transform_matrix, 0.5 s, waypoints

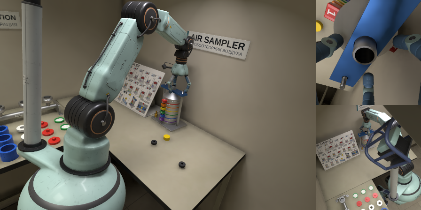R 514 -97 217, 0 0 -100, 92 -40 0, 76, tips 0 -47 147, 39 24 146, -39 23 146. Base. Camera -434 -408 586, 82 36 -43, 44 -89 10
matrix: 0.398 0.917 0.001 0.514 0.917 -0.398 -0.003 -0.097 -0.003 0.002 -1.000 0.217; gripper: 0.076; thumb: 0.000 -0.047 0.147; index: 0.039 0.024 0.146; middle: -0.039 0.023 0.146
base: 0.000 0.000 0.000

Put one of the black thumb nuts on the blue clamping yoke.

matrix: 0.352 0.936 0.001 0.513 0.936 -0.352 -0.003 -0.096 -0.003 0.002 -1.000 0.260; gripper: 0.051; thumb: 0.000 -0.033 0.147; index: 0.029 0.017 0.146; middle: -0.029 0.017 0.146
